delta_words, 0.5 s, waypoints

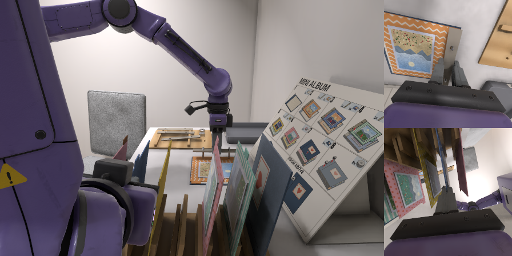R -90 185 313, -3 33 94, -98 -17 3, 1. L 78 309 761, 0 100 0, 4 0 100, 23. Base. Camera 348, 0 30 95, 100 0 0

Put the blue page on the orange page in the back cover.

R right 1 near 1 tipaway 0 close 1 L down 20 close 23 B500500500
